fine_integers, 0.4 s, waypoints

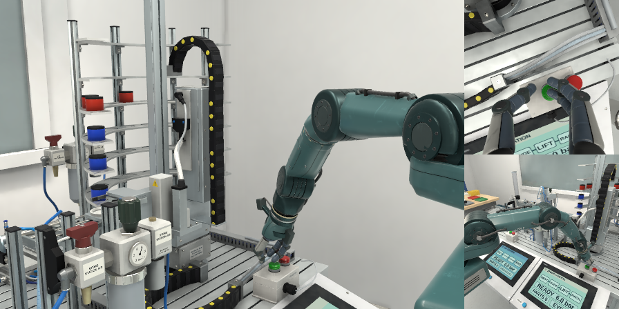R 619 -323 889, 40 -18 -90, -32 -95 4, 15, tips 0 -15 122, 10 15 123, -10 14 123. Camera 60 553 1333, 59 -78 -19, -80 -60 0
61913,-32329,88911,29163,-4694,6634,1507,0,-1508,12200,967,1461,12337,-967,1418,12273

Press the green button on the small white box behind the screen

60755,-31807,94911,29192,-4703,6635,5864,0,-4099,12210,967,3990,12342,-967,4042,12320
